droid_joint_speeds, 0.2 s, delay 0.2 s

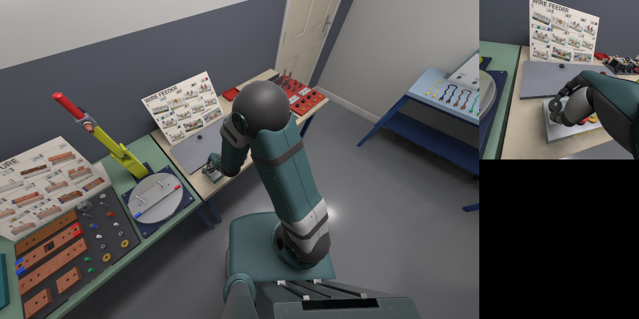R joints -38 32 136 -33 40, 414 316 99, -5 45 -89, 99 11 0, 14, tips 9 28 124, 17 68 126, 6 45 63. Torso joints 716. Base. Head -2 57. Camera 9 172 804, 54 -1 -84, -3 -100 0

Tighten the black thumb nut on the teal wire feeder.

[0.00, 0.00, 0.00, 0.00, 0.00, 0.74, 0.015, 0.010, 0.005, 0.001, -0.014, 0.004, 0.000, -0.007, 0.021, 0.000, 0.000, 0.000, 0.00, 0.00, 0.00]
